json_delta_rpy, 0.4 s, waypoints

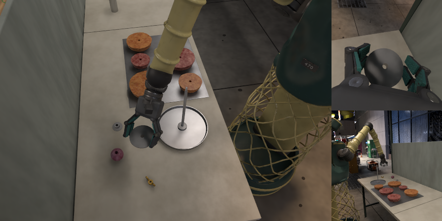R 820 -187 251, 62 34 -70, 49 -87 1, 89. Base. Camera 980 173 966, -35 -46 -82, -80 60 0

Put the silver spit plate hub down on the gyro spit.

{"arm": {"position": {"x": -118.3, "y": -19.8, "z": 82.0}, "rotation": {"roll": 0.1, "pitch": 0.3, "yaw": 14.9}, "grip": 0.62}}
